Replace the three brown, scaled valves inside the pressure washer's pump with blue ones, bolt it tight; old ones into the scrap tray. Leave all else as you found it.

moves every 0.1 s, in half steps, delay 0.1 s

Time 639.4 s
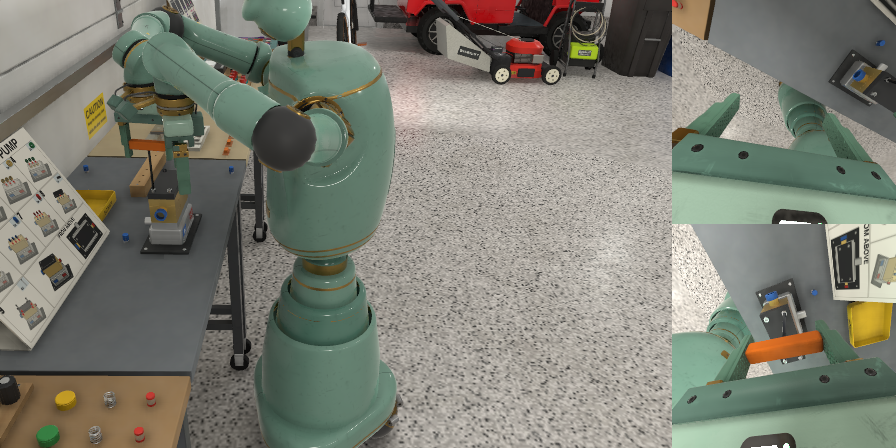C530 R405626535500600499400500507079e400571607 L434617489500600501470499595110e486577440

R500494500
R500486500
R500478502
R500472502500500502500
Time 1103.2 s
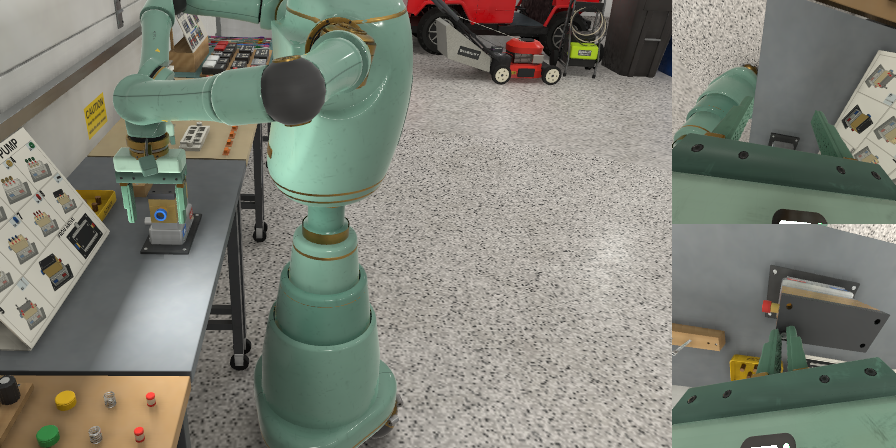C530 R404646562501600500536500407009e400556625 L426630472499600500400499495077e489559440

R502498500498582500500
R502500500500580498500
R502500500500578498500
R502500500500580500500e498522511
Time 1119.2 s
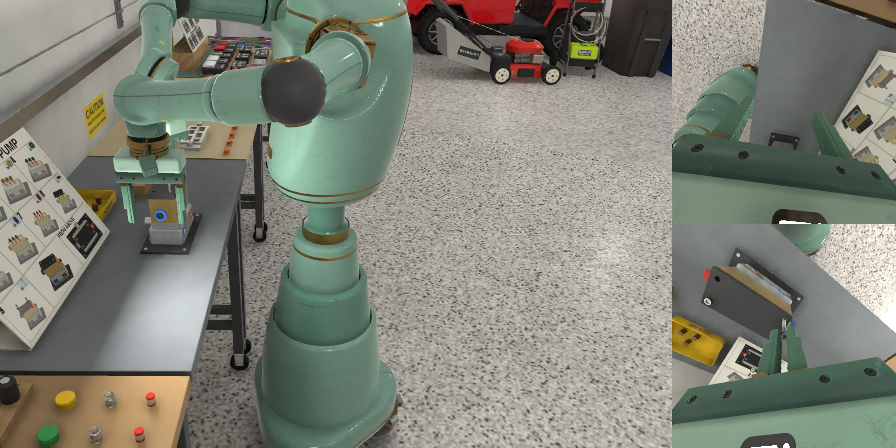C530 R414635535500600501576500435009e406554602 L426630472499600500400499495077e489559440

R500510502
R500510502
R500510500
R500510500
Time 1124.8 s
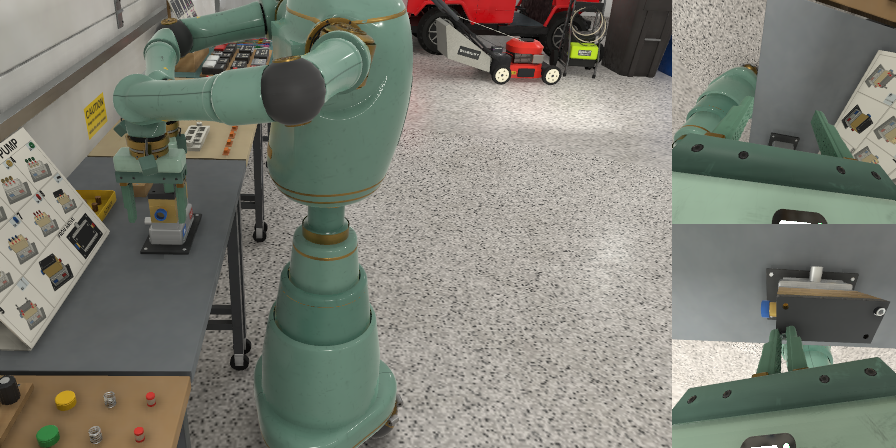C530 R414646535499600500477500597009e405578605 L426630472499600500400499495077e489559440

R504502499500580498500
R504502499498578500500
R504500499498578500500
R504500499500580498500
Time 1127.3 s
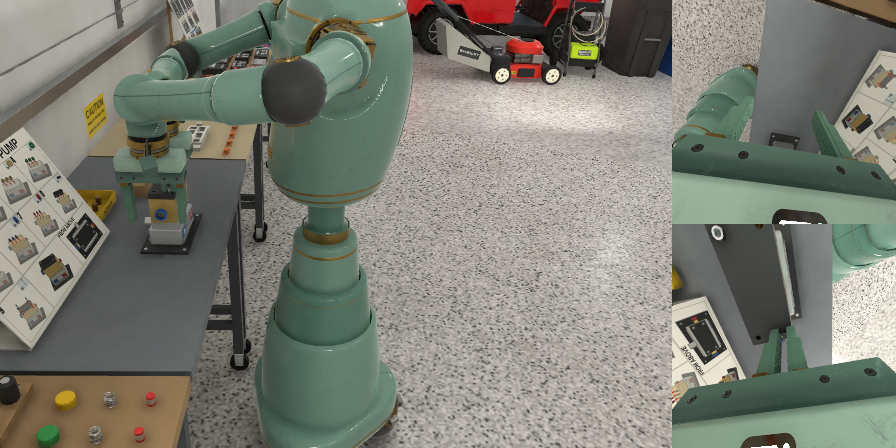C530 R414646535500600501600500506022e408591607 L427630472499600500400499495077e489559440

hold
R502498502
R502498500500484500500
R502500500500462500500
R504500497500438500500
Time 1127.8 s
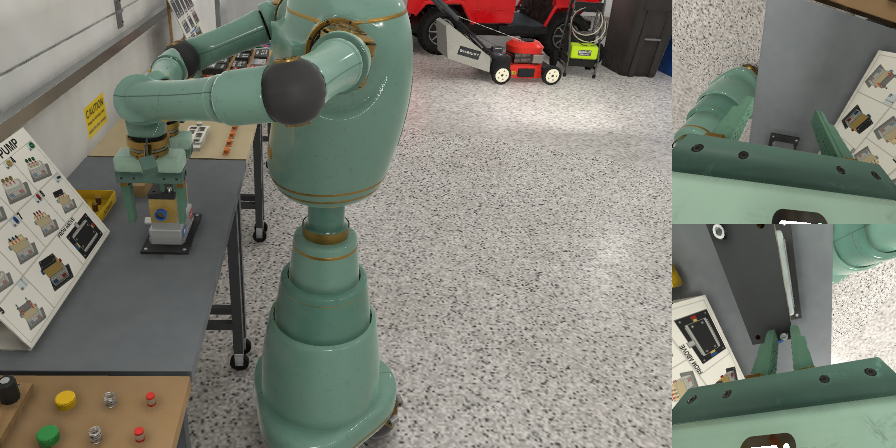C530 R414646535500600501599500511018e408590607 L426630472499600500400499495077e489559440

R502500500500414500500
R500500502500402500500
R500498502500398500500
R500498500500398500500
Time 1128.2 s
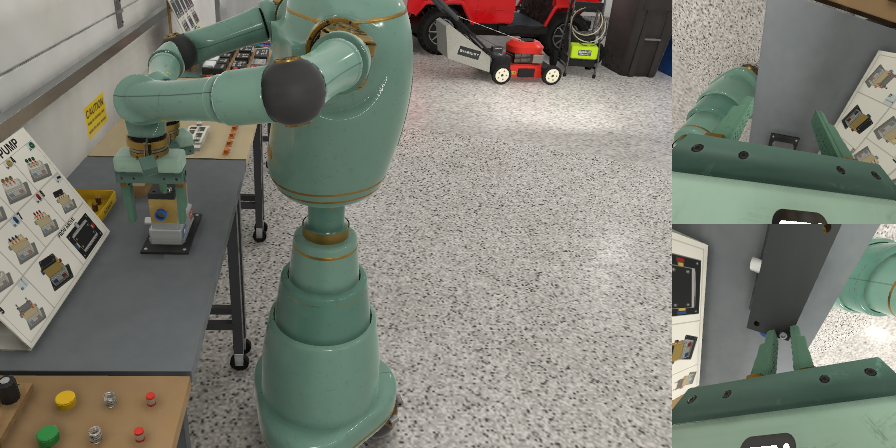C530 R414646535499600501576500565018e407586607 L426630472499600500400499495077e489559440

R502500500500398500500
R502500500500398500500
R500498500500398500500
R500498500500398500500
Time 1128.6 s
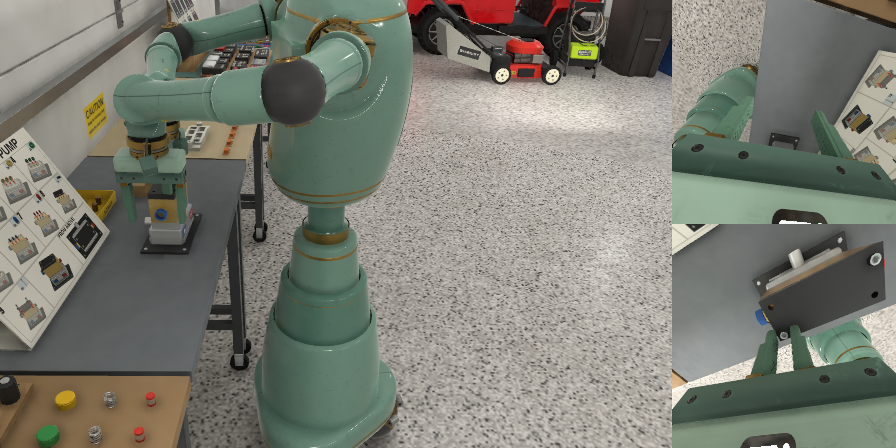C530 R414646534499600500507500600018e406579606 L426630472499600500400499495077e489559440

R500498500500398500500
R500498502500398500500
R500498502500398500500
R500498502500396500500e500486498
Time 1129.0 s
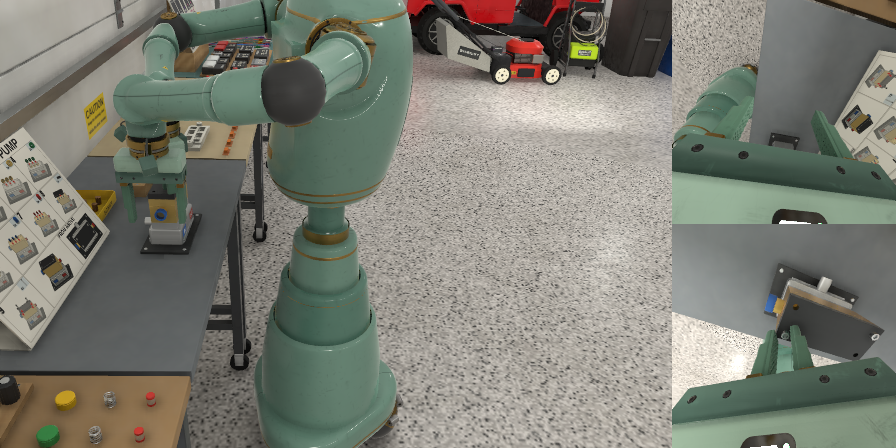C530 R414646534499600500435500576018e405574604 L426630472499600500400499495077e489559440

R502498502500396500500
R502500502500398500500
R500500500500398500500
R500502500500398500500
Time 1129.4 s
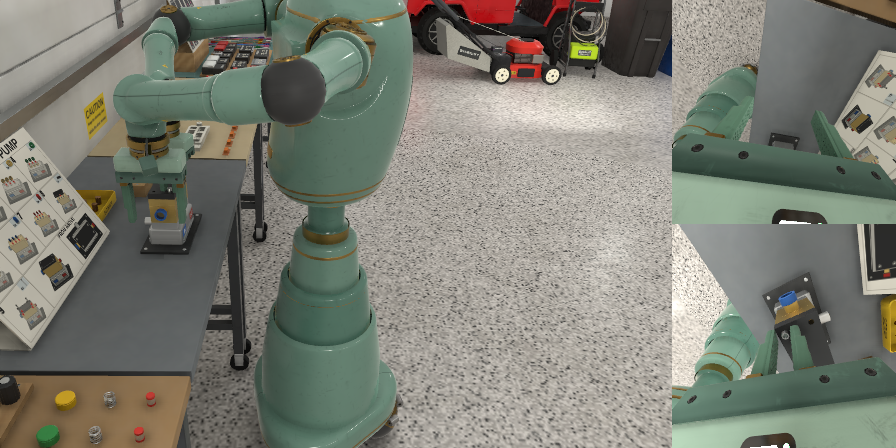C530 R414646535499600499400500507018e405570603 L426630472499600500400499495077e489559440

R500500500500398500500
R500498500500398500500
R500498500500398500500
R502498502500396500500
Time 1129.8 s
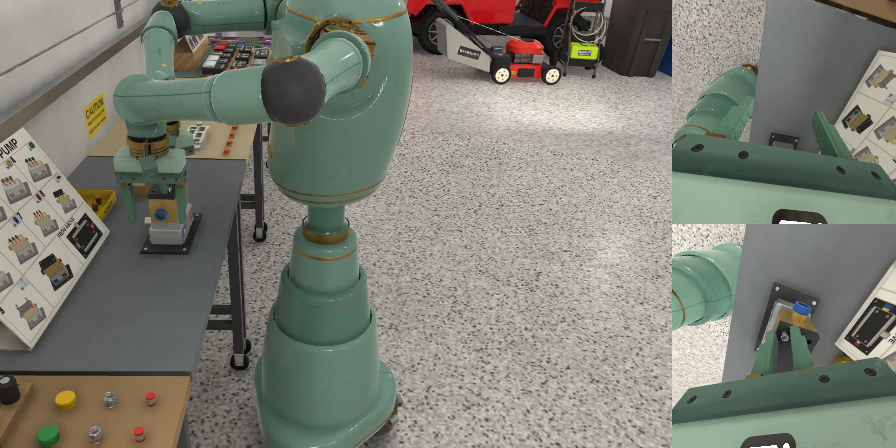C530 R414646535500600499424499435018e406565602 L426630472499600500400499495077e489559440

R500498502500396500500
R500498500500398500500
R500500500502398500500
R500500500502398500500
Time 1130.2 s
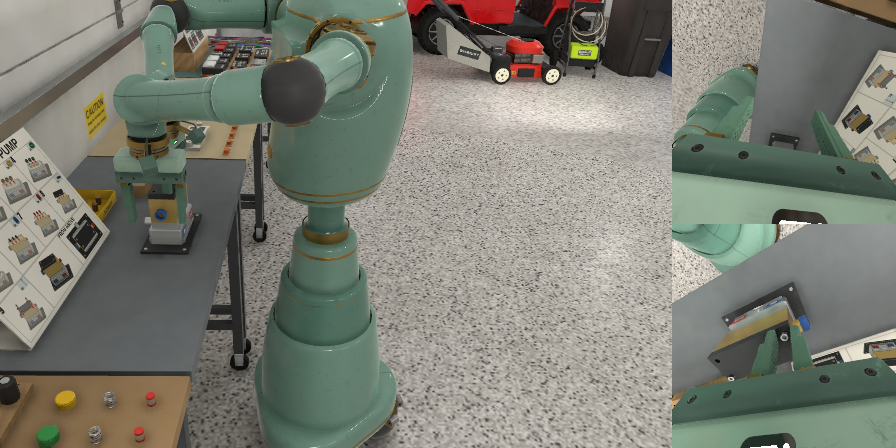C530 R414646535501600499493499400018e406562601 L426630472499600500400499495077e489559440

R502498500500398500500
R500498500500410500500
R500500502500432500500
R500500500500460500500
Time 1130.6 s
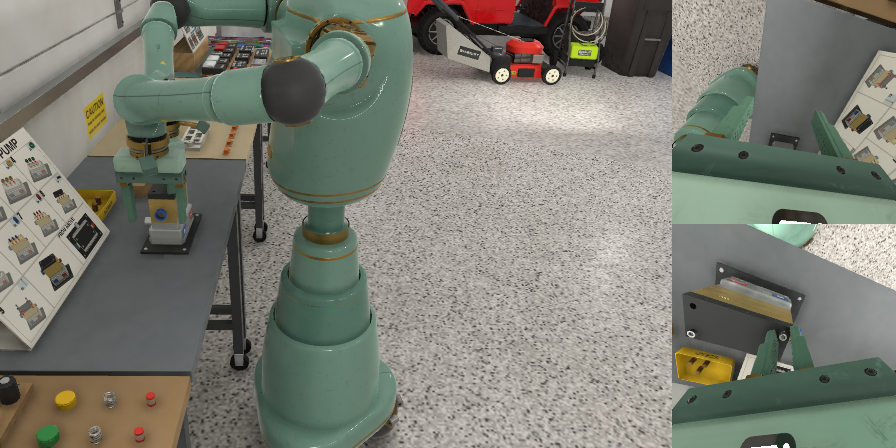C530 R414646535501600500562500422018e407559600 L426630472499600500400499495077e489559440

R500500500500484500500
hold
hold
R500498502500500500489
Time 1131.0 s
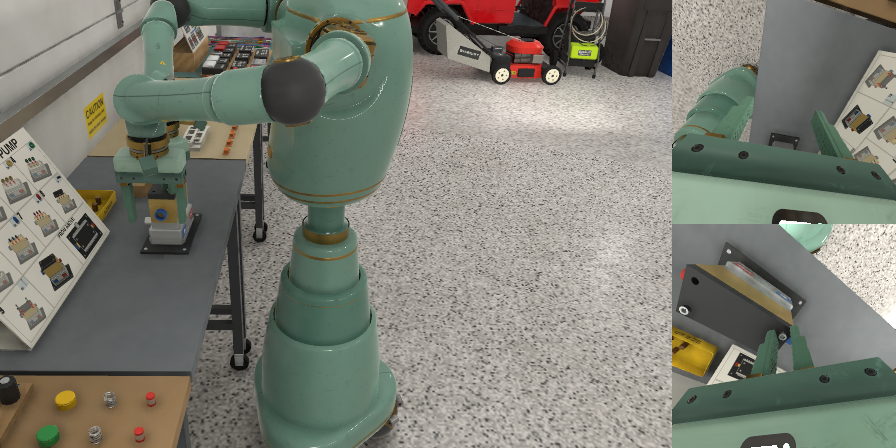C530 R414646535501600500576500435018e407559599 L426630472499600500400499495077e489559440

hold
R502498502500504500500
R502498502500522502500
R502498502500546500500e497510505
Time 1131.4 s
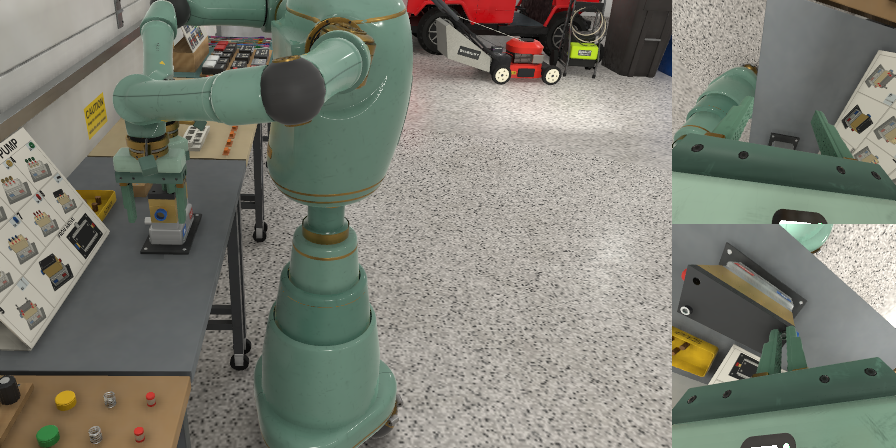C530 R414646535501600500575500434009e407559600 L426630472499600500400499495077e489559440

R500498502500572500500
R500498502500592500500
R502498502500602500500
R502498502500602498500
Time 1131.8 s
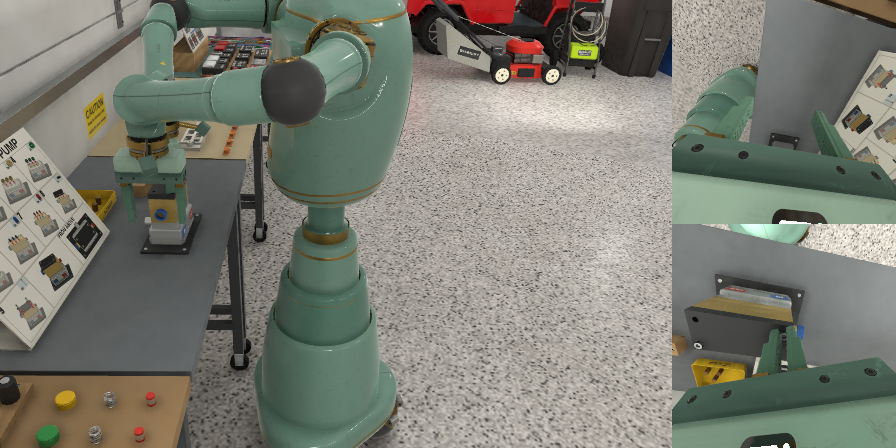C530 R414646535500600500533500406009e406561600 L426630472499600500400499495077e489559440

R502498502498602498500
R502498502498604500500
R502498502500604500500
R502498502500602500500
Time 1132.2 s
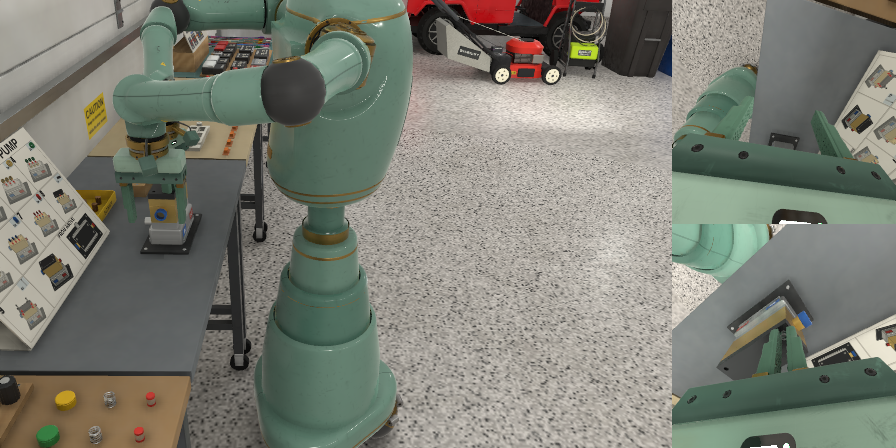C530 R414646535500600499457499410009e406563602 L426630472499600500400499495077e489559440

R502498502500602500500e497520507
R502498502500602498500
R502498502500602498500
R502498502500604500500
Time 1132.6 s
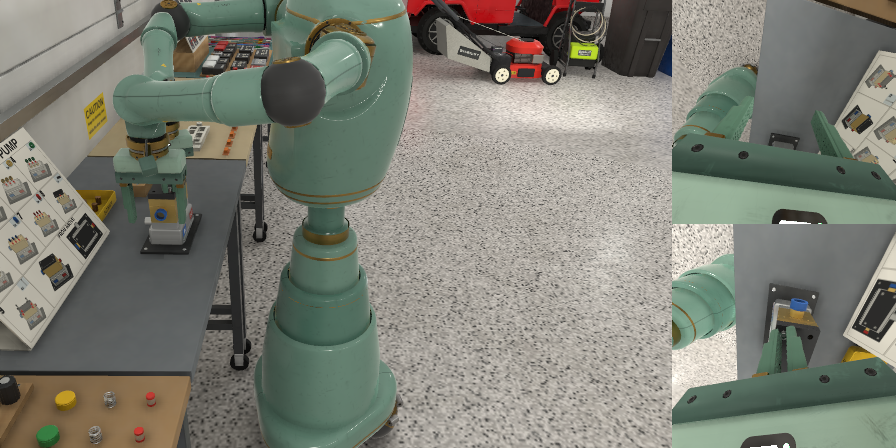C530 R414646535500600499406500467009e405567603 L426630472499600500400499495077e489559439

R502498502500604500500
R502498502500602500500
R502498502500602500500
R502498502500602500500
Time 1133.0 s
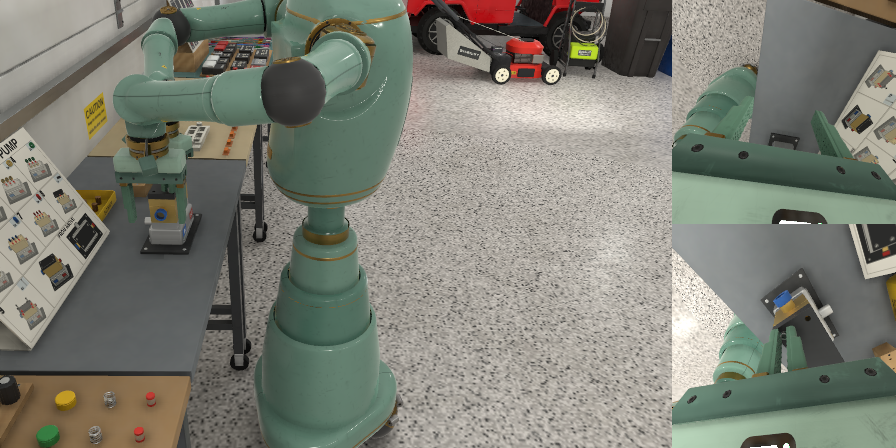C530 R414646535499600499410500543009e405571604 L426630472499600500400499495077e489559439

R502498502500602500500
R502498502498604500500e501530508
R502498502498604500500
R502498502500602498500
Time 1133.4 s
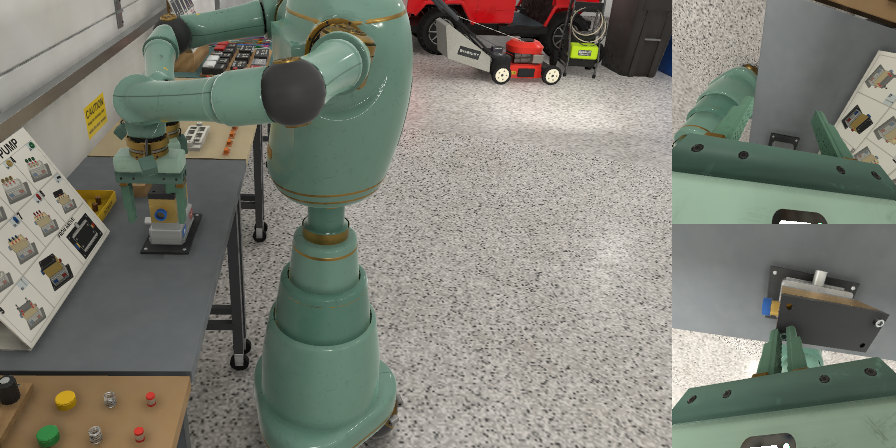C530 R414646535498600500467500594009e405576605 L426630472499600500400499495077e489559440

R502498502500602498500
R502498502500602500500
R502498502500602500500
R500498502500602498500
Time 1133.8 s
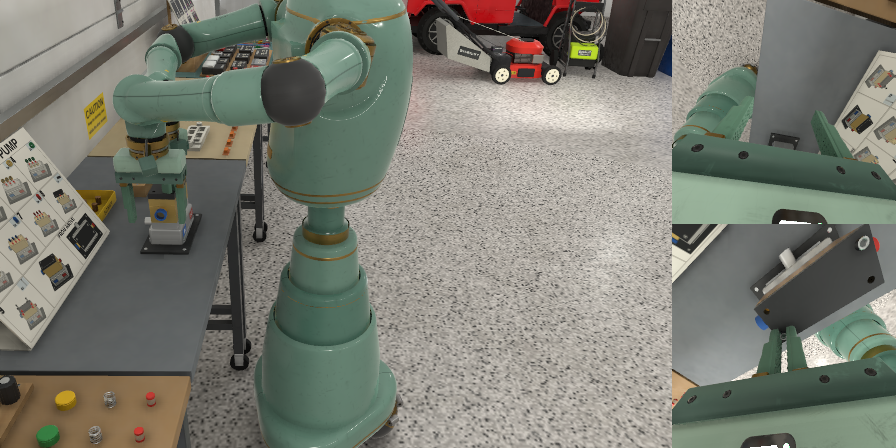C530 R414646535498600500543500590009e406582606 L426630472499600500400499495077e489559440

R500498502500602498500
R500498502500600500500
R500498502500582500500
R500498502500558500509
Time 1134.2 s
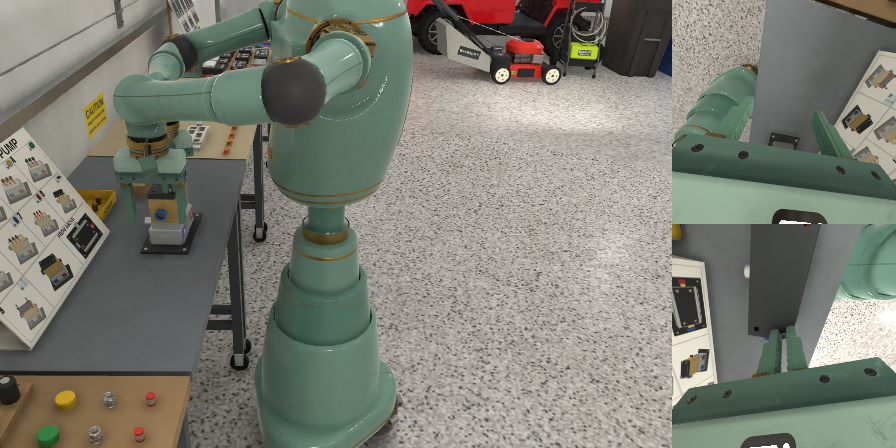C530 R414646535499600501594500534009e407588607 L426630472499600500400499495077e489559440

R500498502500530500500
hold
R502500500
R502500500500496500500
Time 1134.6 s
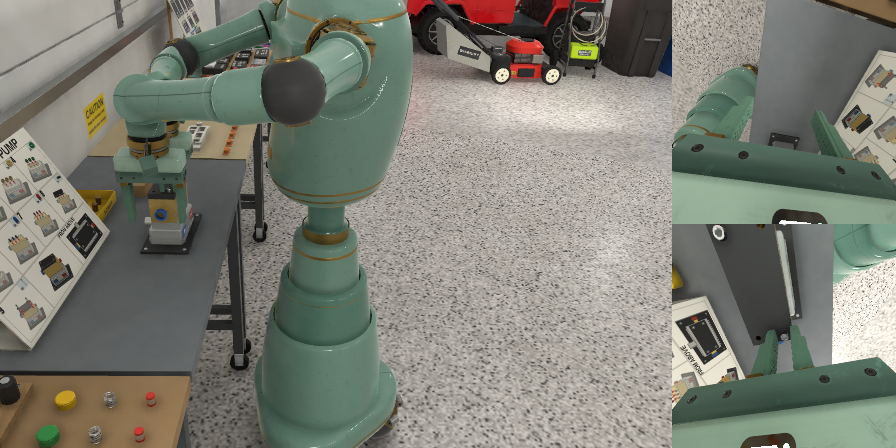C530 R414646535499600501600500507018e408590607 L426630472499600500400499495077e489559440

R502500500500478500500
R500500500500454500500
R500500500500428500500
R500498500500408500500
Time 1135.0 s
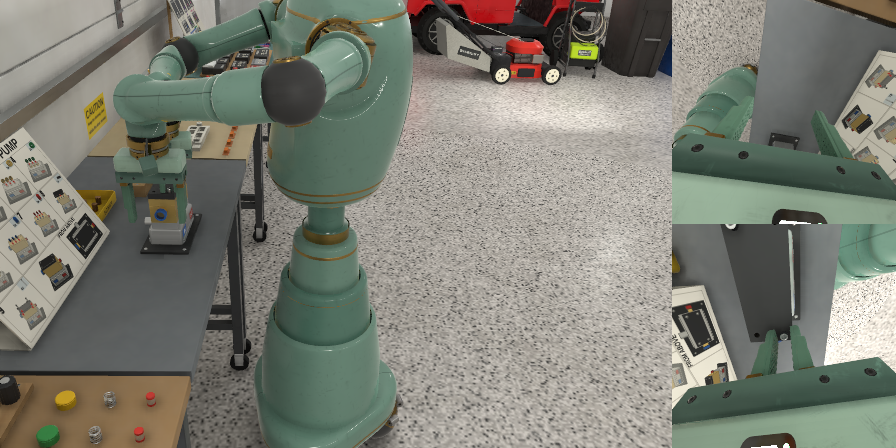C530 R414646535499600501597500525018e408588607 L426630472499600500400499495077e489559440

R502498500500400500500e494478499
R502498500500398500500e496480499
R500498502500396500500
R500498502500396500500
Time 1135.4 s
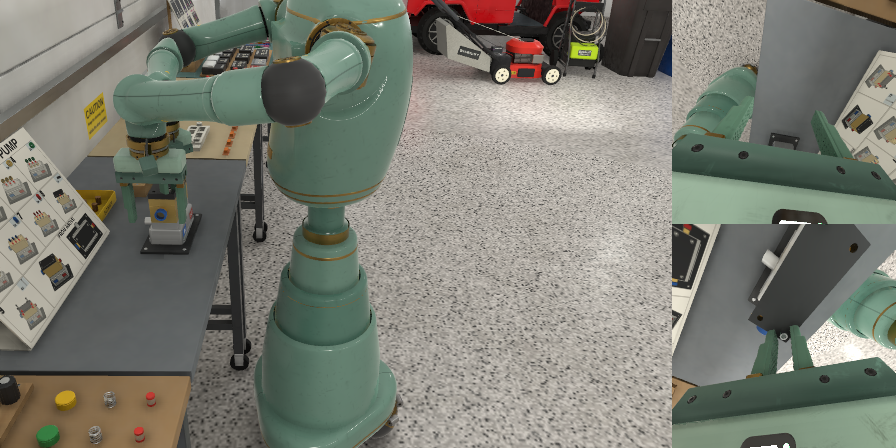C530 R414646535499600500555500583018e406583606 L426630472499600500400499495077e489559440

R500498500500398500500
R500498500500398500500
R500500502500398500500
R500500502500398500500
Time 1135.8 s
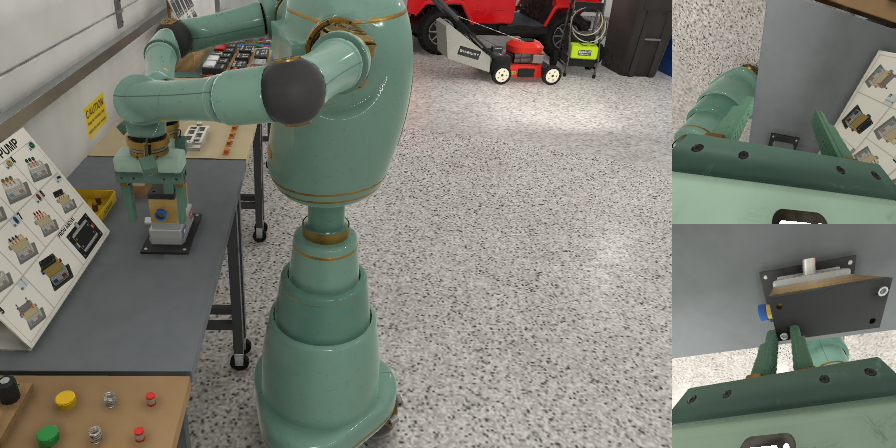C530 R414646535499600500480500598018e405577605 L426630472499600500400499495077e489559440

R500500502500398500500
R500498500500398500500
R500498500500398500500
R500498500500398500500
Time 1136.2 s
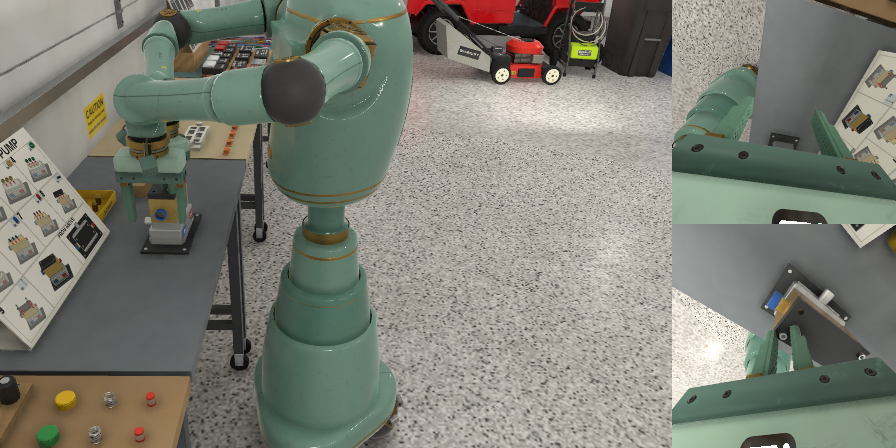C530 R414646535499600499417500555018e405572604 L426630472499600500400499495077e489559440

R502498500500396500500
R502498500500396500500
R502498500500398500500
R502498502500398500500
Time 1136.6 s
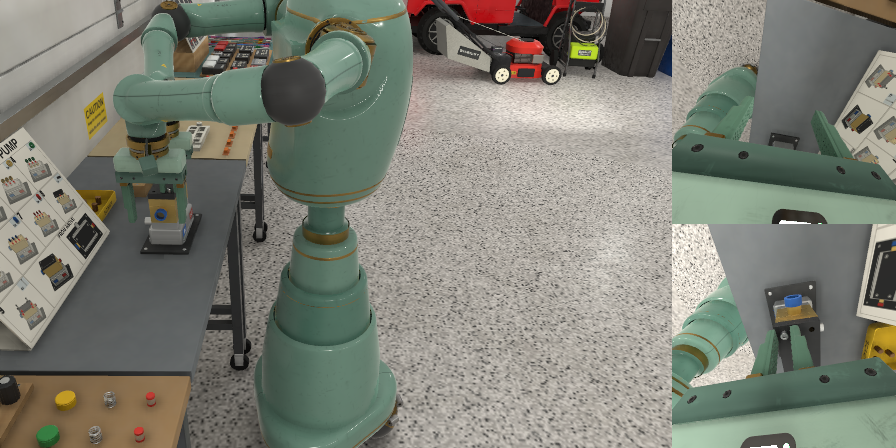C530 R414646535500600499402500480018e405567603 L426630472499600500400499495077e489559440

R500500502500398500500e500492498
R500500500500398500500
R500498500500398500500
R500498500500396500500
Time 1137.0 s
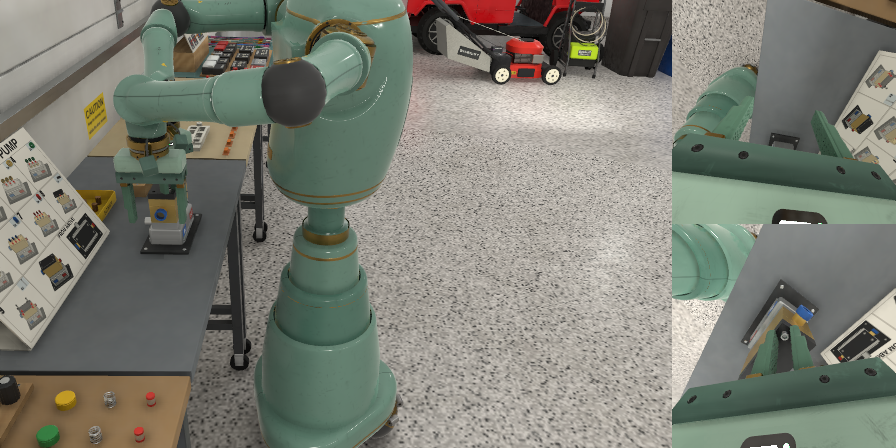C530 R414646535500600499445500417018e406564602 L427630472499600500400499495077e489560439

R502498502500398500500
R500498502500398500500
R500500502502398500500
R500500500500400500500
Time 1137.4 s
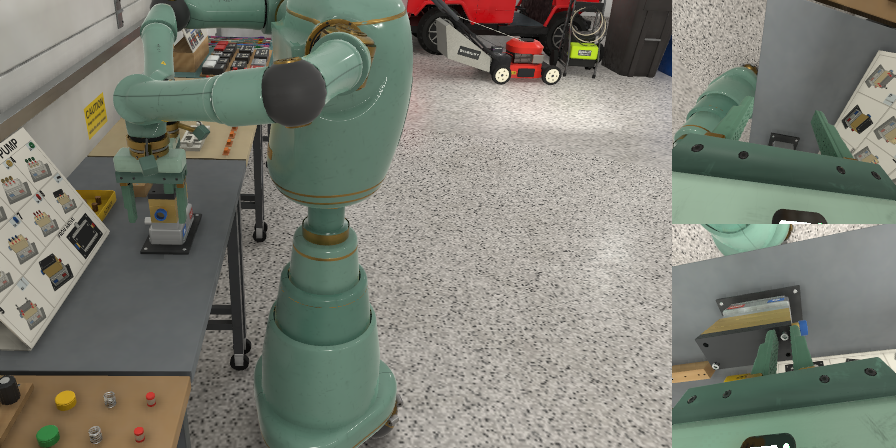C530 R414646535501600500520499402018e406561601 L426630472499600500400499495077e489559439

R500500500500418500500
R502500502500442500500
R502498500500470500500
R500498500
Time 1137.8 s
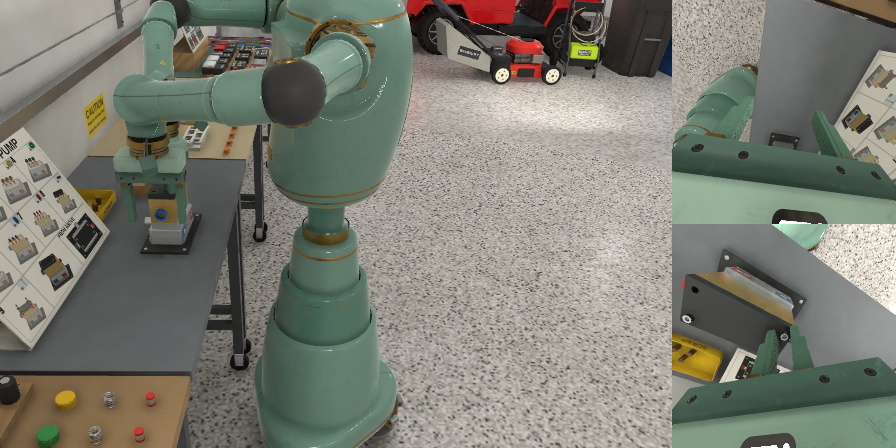C530 R414646535501600500573500432018e407559600 L426630472499600500400499495077e489559439

hold
hold
R500500502500500500489
hold
hold
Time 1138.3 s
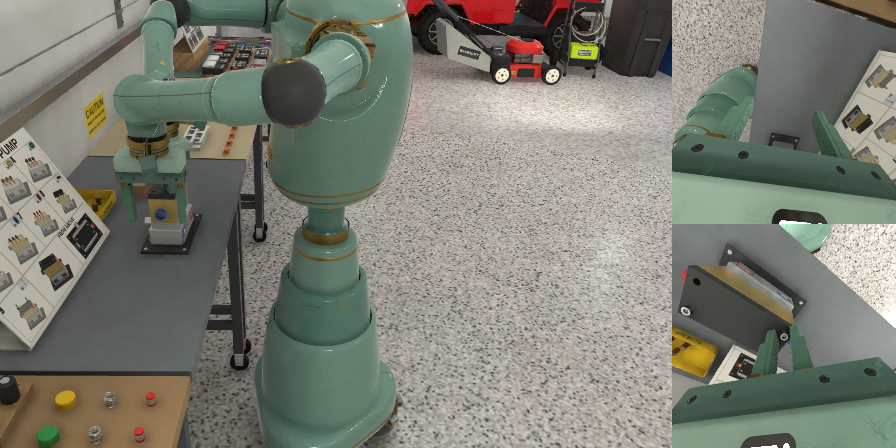C530 R414646535501600500576500435009e407559600 L426630472499600500400499495077e489559439

hold
R500500500500512500500
R500500500500532500500
R500500500500558500500
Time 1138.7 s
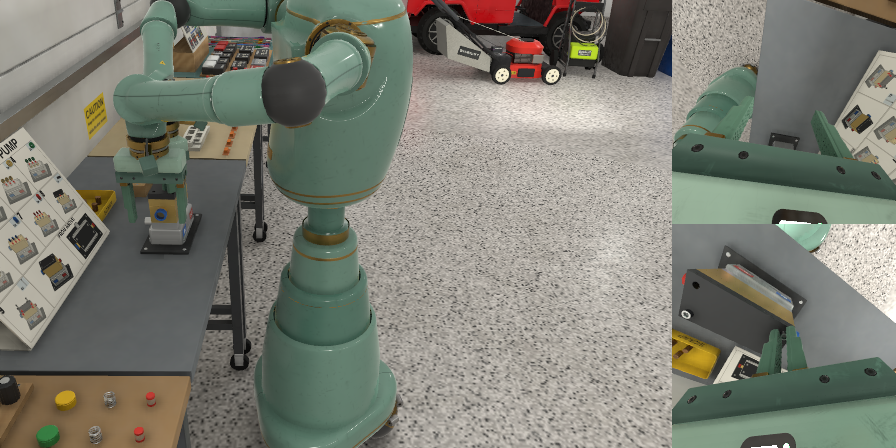C530 R414646535501600500571500430009e407559600 L427630472499600500400499495077e489559439

R500500500500584500500
R500500500500598500500
R502500500500602500500e497516507
R502500502500604500500
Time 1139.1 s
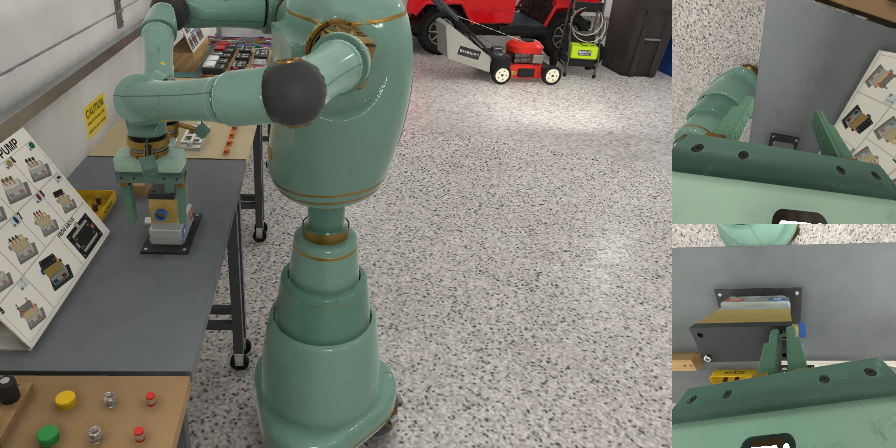C530 R414646535501600500514500401009e406561600 L426630472499600500400499495077e489559439

R500498502500604500500
R500498502500602500500
R500500502500602500500
R500500502500602500500
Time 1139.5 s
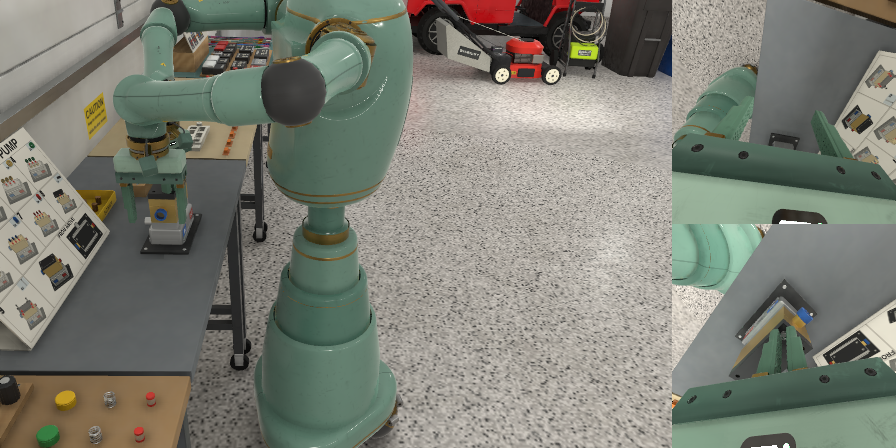C530 R414646535500600500440500420009e406564602 L426630472499600500400499495077e489559440

R500500502500602500500
R500500502498604500500
R500500502498604500500
R500500502500602500500e499524506
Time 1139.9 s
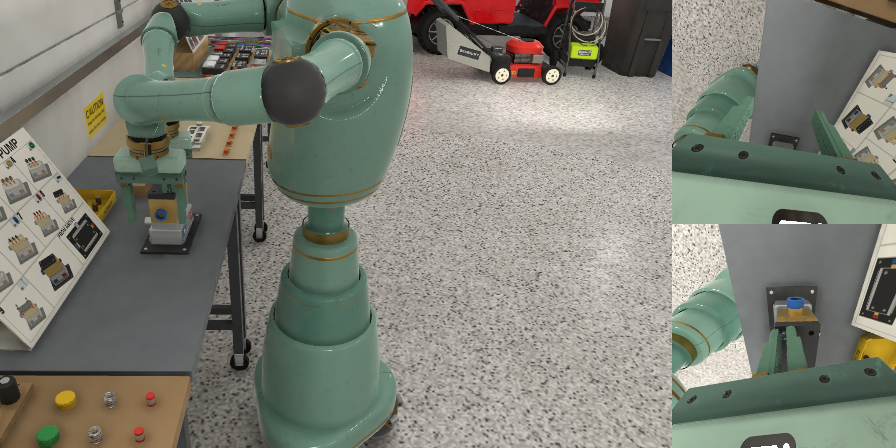C530 R414646535500600499401499486009e405567603 L426630472499600500400499495077e489559440

R500500502500602500500
R502500502500602498500
R502500502500602498500
R502500502500602500500
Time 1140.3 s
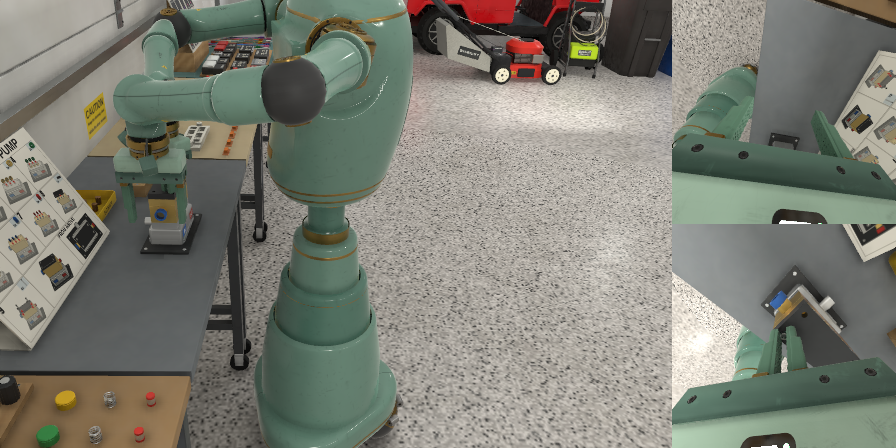C530 R414646535499600499420500560008e405572604 L426630472499600500400499495077e489559440

R502500502500604500500
R502500502500604500500
R502500502500602498500
R502500502500602498500
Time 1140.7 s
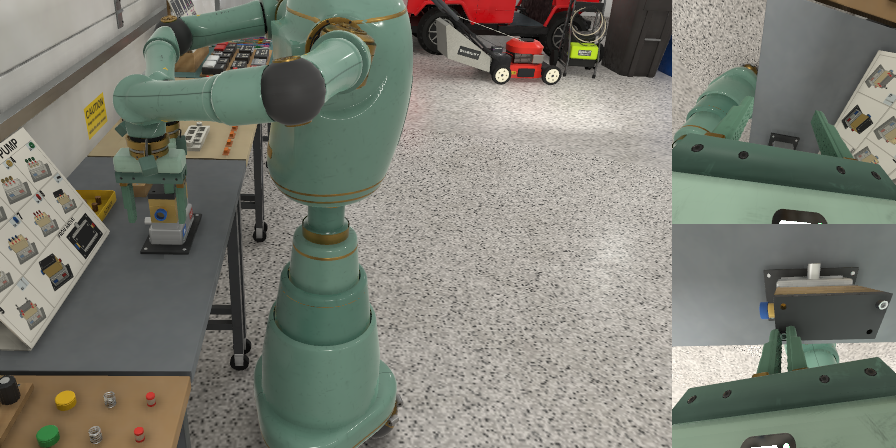C530 R414646535498600500486500599008e405576605 L426630472499600500400499495077e489559440

R502500502500602500500
R502500502500602500500e505532505
R502500502500602498500
R502500502500602498500
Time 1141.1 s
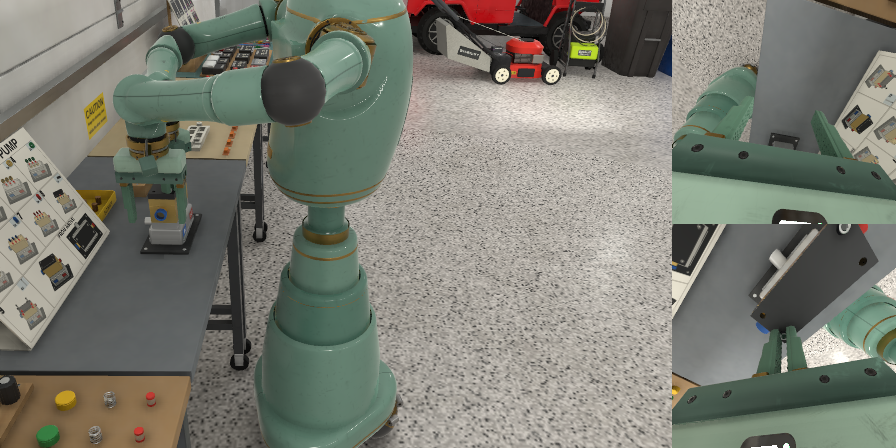C530 R414646535499600500560501580008e406582607 L426630472499600500400499495077e489559440

R502500502500602500500
R502500502500592500500
R502500502500570498500
R502500502500544498509
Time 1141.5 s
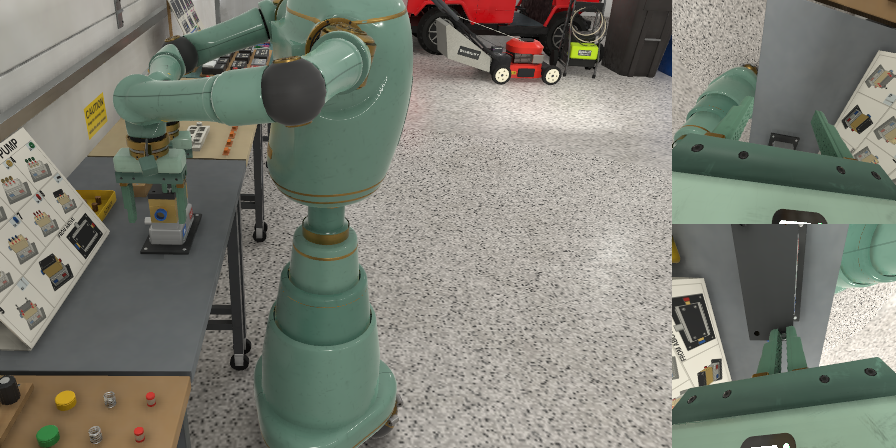C530 R414646535499600501598501521008e407588607 L426630472499600500400499495077e489559440

R502500502500518500500
hold
hold
R500500500500488500500
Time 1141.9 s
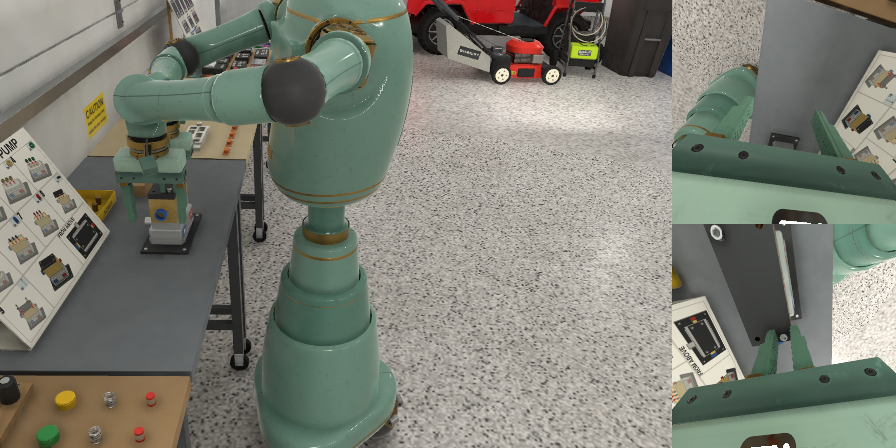C530 R414646535500600501600500507017e408590607 L426630472499600500400499495077e489559440

R500500500500468500500
R502500500500442500500
R502498500500416500500
R502498500500402500500
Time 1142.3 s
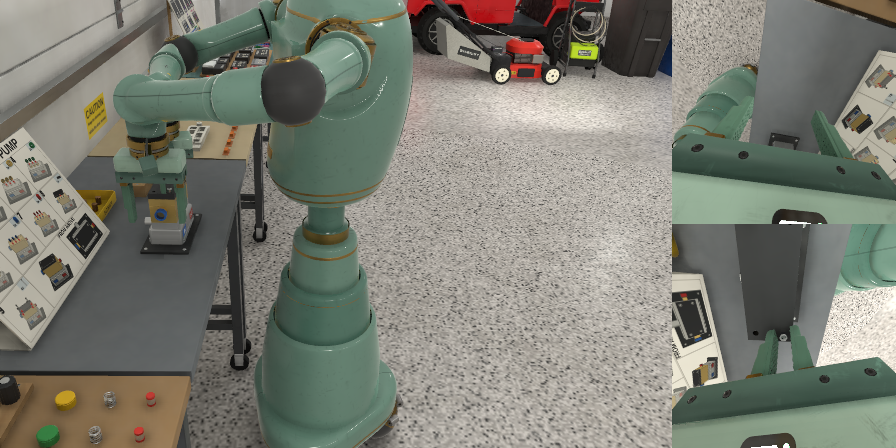C530 R414647535499600501592500539017e407588607 L426630472499600500400499495077e489559440

R500498500500398500500
R500498500500398500500
R502498502500398500500
R502498502500396500500
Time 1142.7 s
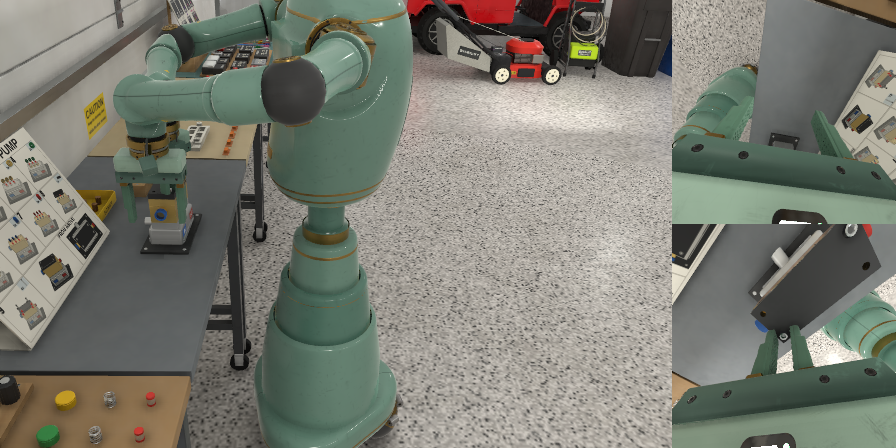C530 R414646535499600500538500592017e406581606 L426630472499600500400499495077e489559440

R500498500500396500500
R500500500500398500500
R500500500500398500500e499484496
R500498500500398500500
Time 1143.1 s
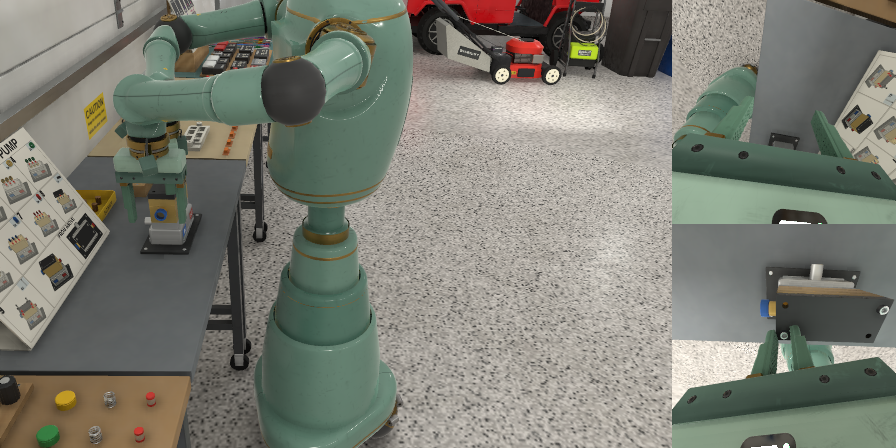C530 R414647535499600500461500592017e405576605 L426630472499600500400499495077e489559440

R500498500500398500500
R500498502500398500500
R500498502500398500500
R500498502500398500500
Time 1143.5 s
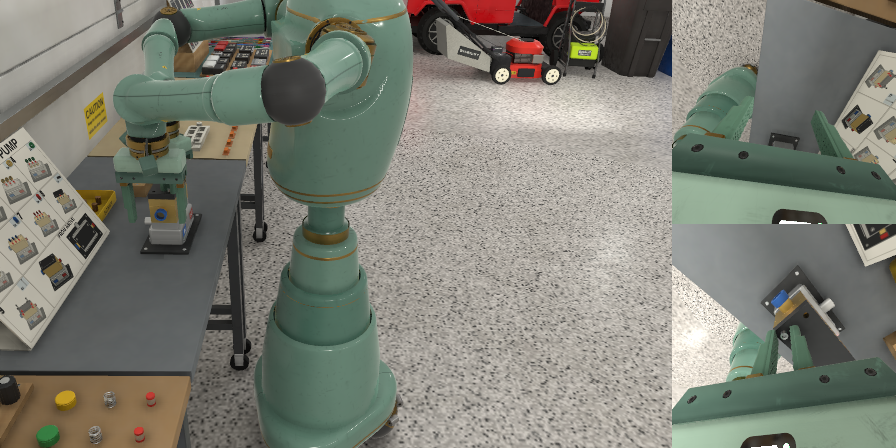C530 R414646535500600499407500538017e405571604 L426630472499600500400499495077e489559440

R500500500500398500500
R500498500500398500500
R500498500500396500500
R500498500500396500500
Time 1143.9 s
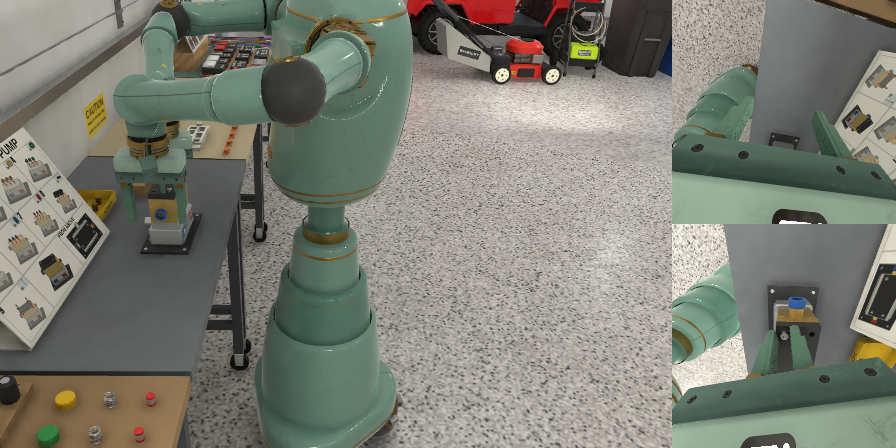C530 R414646535500600499408500461017e405567603 L426630472499600500400499495077e489559440

R502498502500398500500
R502498502500398500500
R500500500500398500500
R500500500500398500500
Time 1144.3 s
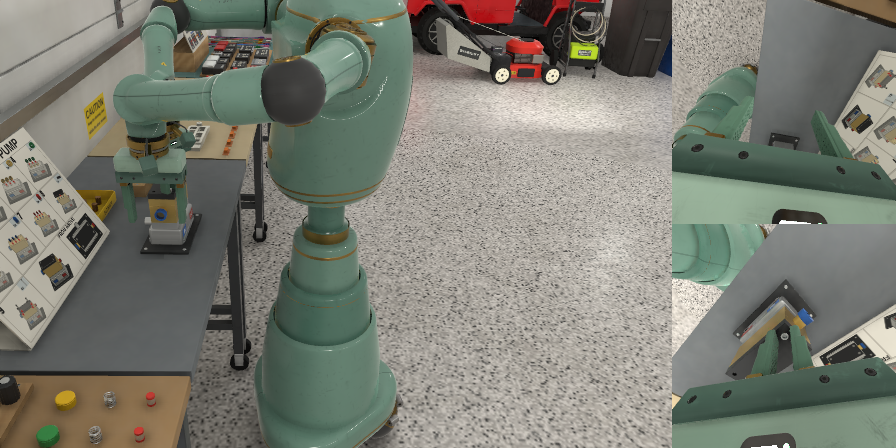C530 R414646535501600499462500407017e406563601 L426630472499600500400499495077e489559440

R500500500500398500500
R500500500500396500500
R500500500500396500500e502496498
R500498500500410500500e501498496
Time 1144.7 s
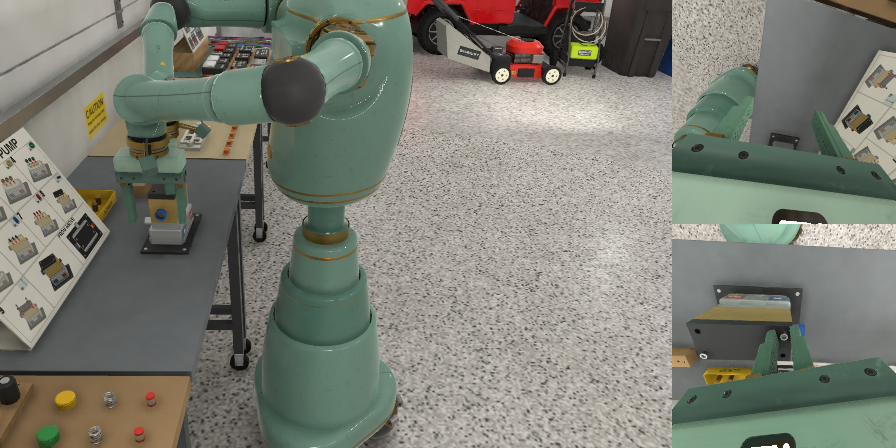C530 R414646535501600500539500408017e407560600 L426630472499600500400499495077e489559440

R500498502500430500500e501496496
R502498502500456502500e502496498
R502498500500482502500e502498498
R502500500500496500500
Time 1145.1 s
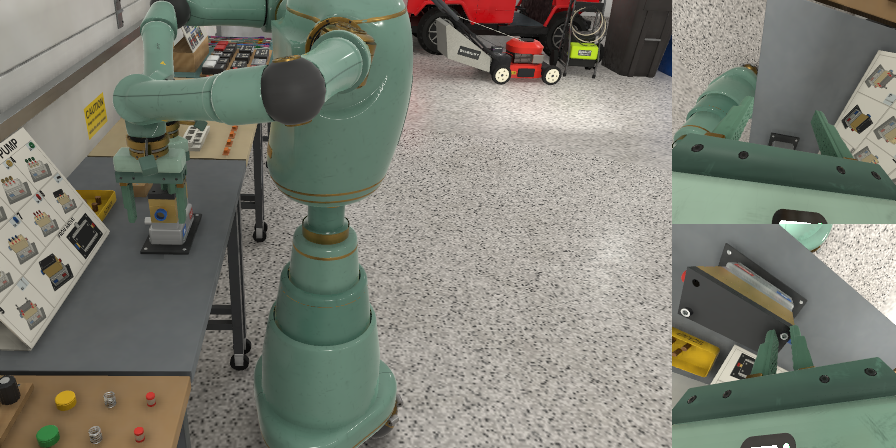C530 R414646535500600500575500434017e407559600 L426630472499600500400499495077e489559440

hold
hold
R500500502500500500489
hold
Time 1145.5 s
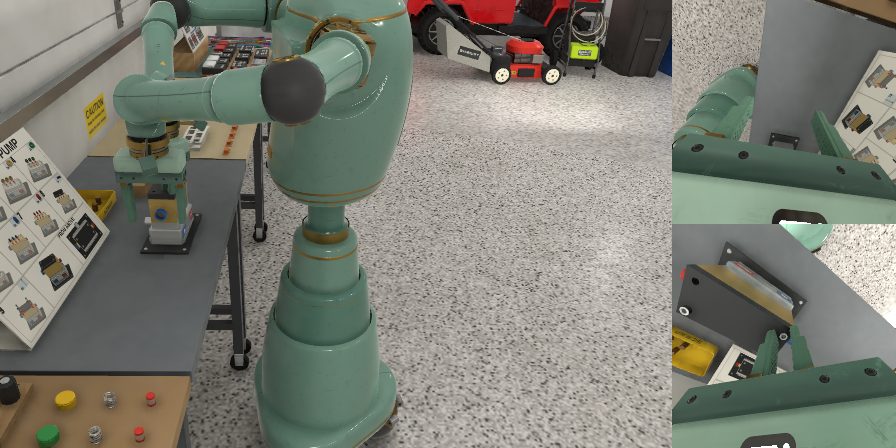C530 R414646535500600500576500435017e407560600 L426630472499600500400499495077e489559440

R500500502
hold
R500500502500512500500
R500500502500534500500
R500500502500558500500
